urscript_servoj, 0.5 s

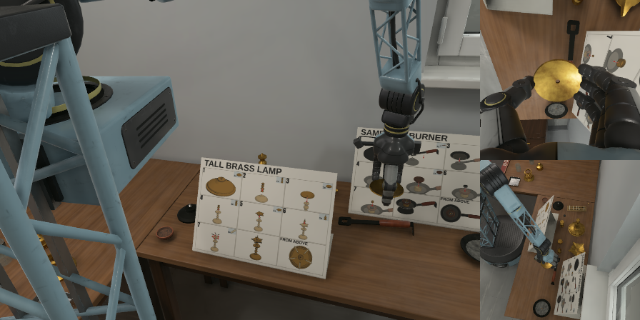R joints 51 75 10 78 -19 26 -25, 618 -521 206, 7 -2 -100, 99 -10 7, 85, tips 0 -58 176, 30 41 178, 0 50 178, -30 40 178. Torso joints 872. Camera -279 -336 805, 83 23 -50, 22 -97 -7
servoj([0.8818, 1.3020, 0.1825, 1.3596, -0.3243, 0.4477, -0.4419])
rq_move(113)
set_thumb([0.000, -0.058, 0.176])
set_index([0.030, 0.041, 0.178])
set_middle([0.000, 0.050, 0.178])
set_ring([-0.030, 0.040, 0.178])
set_torso([0.872])

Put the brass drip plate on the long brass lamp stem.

servoj([0.7889, 1.3357, 0.1914, 1.2111, -0.2950, 0.5511, -0.3967])
rq_move(137)
set_thumb([0.000, -0.042, 0.175])
set_index([0.030, 0.031, 0.176])
set_middle([0.000, 0.040, 0.177])
set_ring([-0.030, 0.030, 0.177])
